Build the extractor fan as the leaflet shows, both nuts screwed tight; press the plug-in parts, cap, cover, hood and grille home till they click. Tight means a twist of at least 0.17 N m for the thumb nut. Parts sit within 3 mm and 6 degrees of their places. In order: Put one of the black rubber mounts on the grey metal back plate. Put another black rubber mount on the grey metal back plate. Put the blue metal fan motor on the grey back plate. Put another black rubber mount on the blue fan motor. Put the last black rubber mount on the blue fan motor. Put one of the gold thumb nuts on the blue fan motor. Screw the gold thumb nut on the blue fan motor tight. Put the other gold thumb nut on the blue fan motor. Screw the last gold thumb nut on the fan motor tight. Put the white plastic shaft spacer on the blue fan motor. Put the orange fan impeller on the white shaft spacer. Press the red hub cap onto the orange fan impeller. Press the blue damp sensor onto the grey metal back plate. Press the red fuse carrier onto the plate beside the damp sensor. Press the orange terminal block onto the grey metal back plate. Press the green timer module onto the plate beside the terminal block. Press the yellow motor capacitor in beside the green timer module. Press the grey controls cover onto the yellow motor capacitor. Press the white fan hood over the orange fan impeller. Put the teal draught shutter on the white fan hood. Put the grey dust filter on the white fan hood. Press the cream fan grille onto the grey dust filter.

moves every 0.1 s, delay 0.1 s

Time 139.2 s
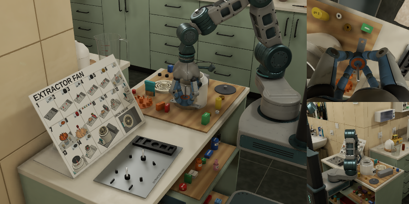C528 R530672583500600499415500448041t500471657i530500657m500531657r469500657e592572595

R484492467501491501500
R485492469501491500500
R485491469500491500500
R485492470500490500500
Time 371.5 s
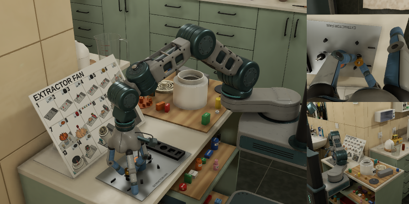C528 R478686489501600501403501476018t500483656i610500650m500519657r391500650e532595528

Ri499500501r501500500
Ri503500498r497500498
hold
Rr502500501
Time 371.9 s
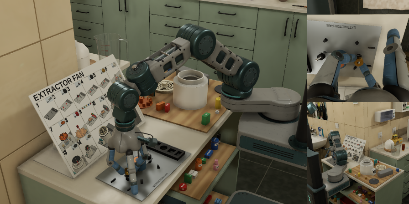C528 R478686489501600501403501476018t500482656i606500652m500519657r394500652e532595528

Rr502500501
hold
R500499500500503500500r502500501
R500499500500505500500r503500502e500502503
R500499500500506500500
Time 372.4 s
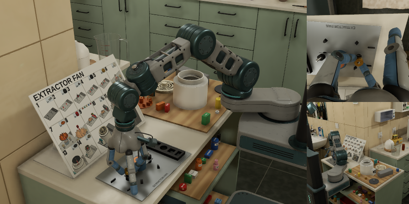C528 R478686489501600501402501478018t500482656i609500651m500519657r395500653e532595528

R500499500500507500500
R500499500500507500500t500519489r500500499
R500499500500507500500
R500499500500507500500
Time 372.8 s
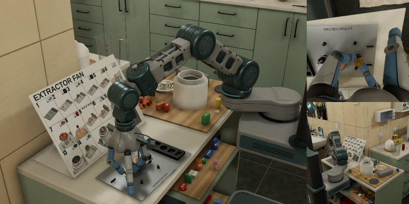C528 R478686488501600501401501488018t500482656i609500651m500519657r397500654e532595529

R500499500500507500500r504500502
R500499501500505500500r506500503
R500499501500504500500
R500499500500503500500
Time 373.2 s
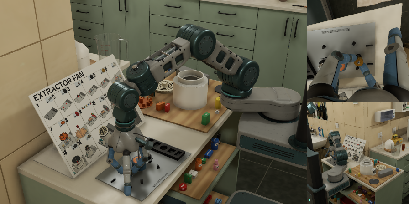C528 R478686489501600501400501496018t500482656i609500651m500519657r401500655e532595529

R500499500500503500500
hold
R500499500500503500500
R500499499500505500500
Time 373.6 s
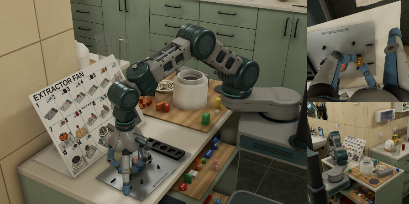C528 R478686489501600501400501499017t500482656i609500651m500519657r403500656e532595529

R500499498500506500500
R500499498500506500500
R500499498500506500500
R500499498499506501500
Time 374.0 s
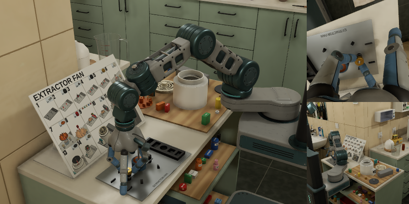C528 R478686489501600501400501508016t500483656i609500651m500518656r403500656e532595529

R500499498499507501500
R499499497500507500500
R499499497500507500500
R499499497500507500500
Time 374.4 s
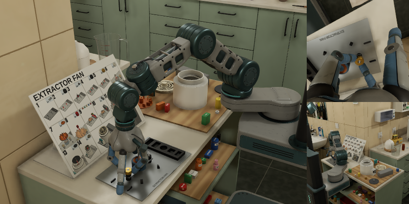C528 R479686489501600501402501518016t500483656i609500651m500517656r403500656e532594529

R499499497499506501500
R499499497499505501500
hold
R499499497500502500500
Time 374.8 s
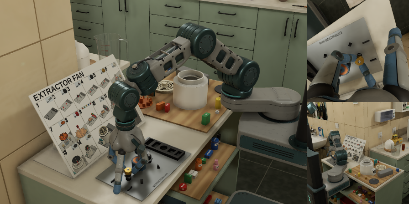C528 R479686489501600501403501526016t500483656i609500651m500517656r403500656e532594529

R499499497500503500500
hold
R499499497499502501500
hold
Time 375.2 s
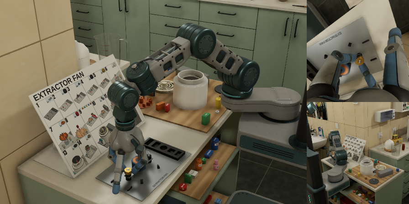C528 R479686490501600501404501529015t500483656i609500651m500517656r403500656e532594528

hold
hold
hold
hold
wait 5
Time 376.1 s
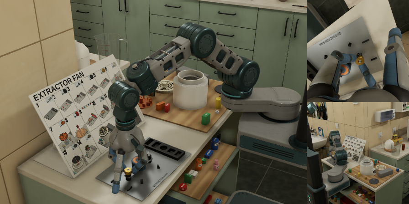C528 R479686490501600501405501530015t500483656i609500651m500516656r403500656e532594529

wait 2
R500500500500500500500
hold
Rt500518490m500474483
hold
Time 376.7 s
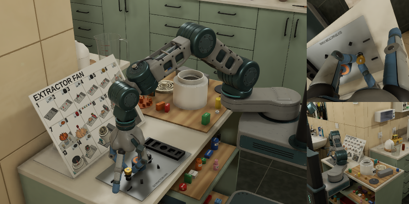C528 R479686490501600501405501531011t500484656i609500651m500514655r403500656e532594529

Rt500516492m500478486
Rt500507496m500489494
Rt500499500m500501500
Rt500497500m500502500
Rt500496500m500504500
hold
Rm500502499
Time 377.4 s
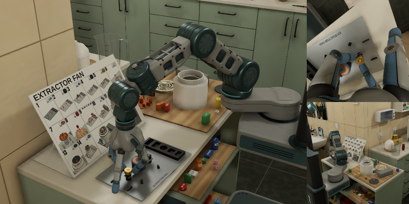C528 R479686490501600501405501530020t500480656i609500651m500518656r403500656e532594529

Rm500501499
hold
hold
R500500500
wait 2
R500499497500492500500
R499499495500485500500
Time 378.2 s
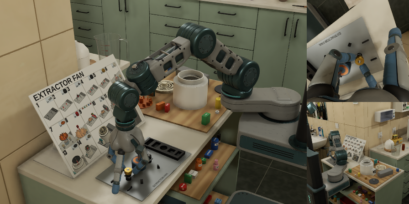C528 R479686490501600501404501529022t500479656i609500651m500520655r403500656e532594529

R499499495500482500500
R500499497499481500500
R501500498499481500500m500499500
R501500499500482500500
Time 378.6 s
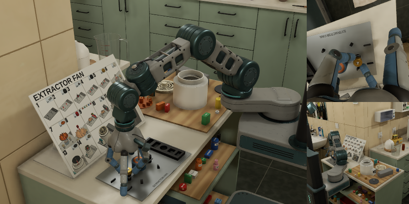C528 R478686488501600500400501502023t500478656i609500651m500521655r403500656e532595528

R500500498500482500500
R500500499500483500500m500498500
R500500500500490500500
R500500500500497500500
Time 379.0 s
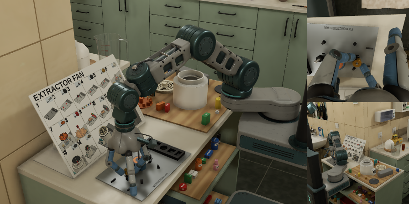C528 R478686487501600500403501476023t500478656i609500651m500520655r403500656e532595528

hold
R500500500500500500500
Rt500497500i504500497m500502500r494500497
R500500501t500495501i507500495m500505501r485500492
R500500502t500495501i510500492m500507502r485500491
R500499502i510500492r486500491
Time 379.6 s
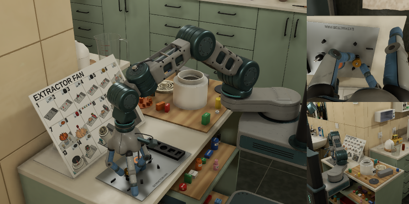C528 R478686487501600500403501475027t500476656i612500648m500522656r397500653e532596528

Rt500498501r487500490
Ri506500495r489500491
Rm500501500
hold
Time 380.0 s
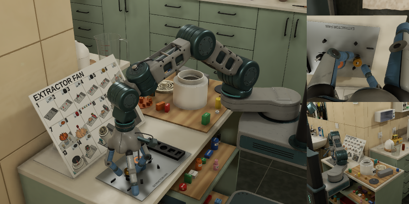C528 R478686488501600500403501475036t500472657i621500641m500527657r380500642e532595528

Rr498500498
Ri501500499
hold
Rt500510500i504500496m500494501r498500498
Ri504500496m500492499
Rt500510500i504500496m500492499r499500499
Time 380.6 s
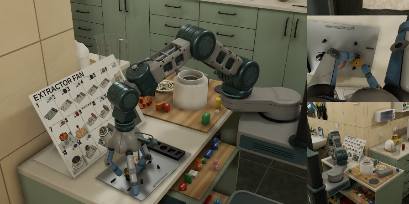C528 R478686488501600500403501475033t500474658i624500638m500527658r376500638e532595528

Rt500506499i503500497m500490497
Rt500509498m500490497
Rt500511497
Rt500514495
Rt500515493m500490496
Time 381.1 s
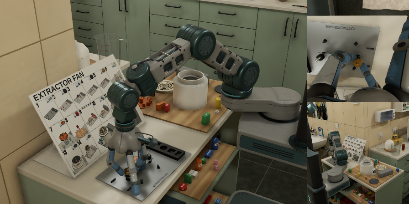C528 R479685488501600500403501475019t500482659i629500633m500521658r375500636e532595528

Rt500516491
Rt500515491
Rt500513491
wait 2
R498500500500506500500
R498500500500513500500
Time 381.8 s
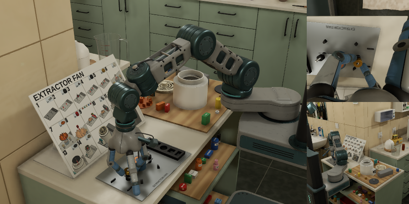C528 R479686488501600500403501476019t500483657i629500633m500521658r375500636e532595528

R498500499500516500500
R498499499500516501500
R498499499500516501500
R498499499500516500500
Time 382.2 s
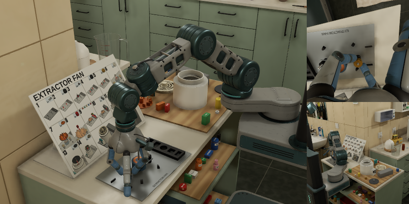C528 R479686488501600501400501499019t500483657i629500633m500521658r375500636e532595528

R498499499500516500500
R497499499500516500500
R497500501500512500500
R498500502500508501500
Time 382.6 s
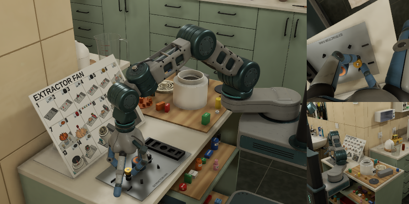C528 R479686487501600501402501520018t500484656i629500633m500521658r375500636e532595527

R498499502500506501500
R498499502500506500500
R498500502500506500500
R498500502500507500500
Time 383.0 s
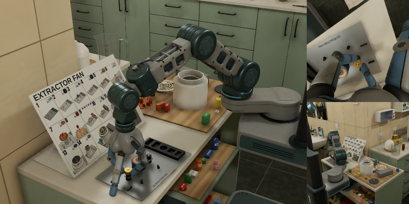C528 R479686487501600501404501528018t500484656i629500633m500522658r375500636e532594527

R498500502500511500500
R498500502500514500500
R498500502500512500500
R498500502500508500500
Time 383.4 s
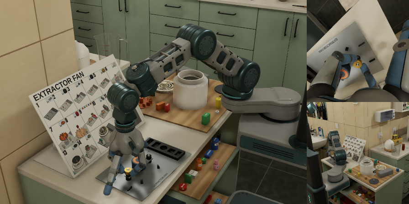C528 R479686487501600501409501542019t500484656i629500633m500522659r375500636e532594526

R498500502500506500500
R498500502500506501500
R498500502500506501500
R498500502500507500500
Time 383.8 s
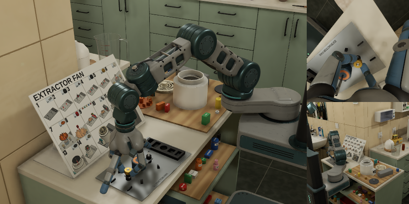C528 R479686487501600501413500550019t500484656i629500633m500522659r375500636e532594526

R497500502500511500500
R497500502500515500500
R498500502500516500500
R498500503500516500500
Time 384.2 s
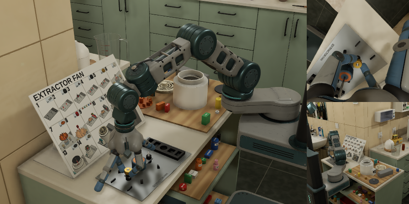C528 R478686486501600500422500563018t500485656i629500633m500522659r375500636e532594526

R499499503500516500500
R499499503501517500500
R499500503501517500500
R500500503500517500500
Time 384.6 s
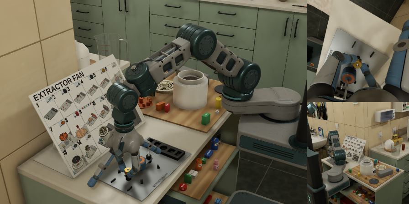C528 R478686486501600500439500579018t500485656i629500633m500522659r375500636e532594525

R500500504500516500500
R501500504501516499500
R502500504501517499500
R502500504501517500500
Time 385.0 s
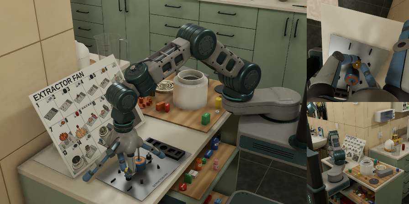C528 R477686486501600500459500591017t500486655i629500633m500522659r375500636e532593525

R502500504500516500500
R501500503500516499500
R501500503500516499500
R501500503501515500500
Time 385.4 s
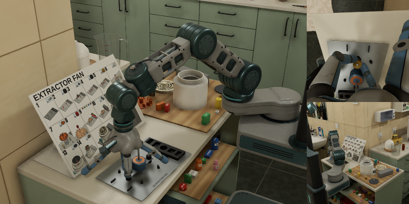C528 R477686487501600500481500598017t500486655i629500633m500522659r375500636e532593525

R501500503501510500500
hold
hold
hold
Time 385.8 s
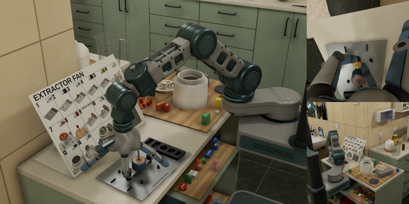C528 R477686487500600500492500600017t500486655i629500633m500522659r375500636e532593524

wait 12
Rt500494504i499500501m500492497r502500501
Rt500476509i491500509m500512504r509500508
R503500502t500458509i478500517m500542506r520500515
Rt500442502i470500521m500565501r526500518
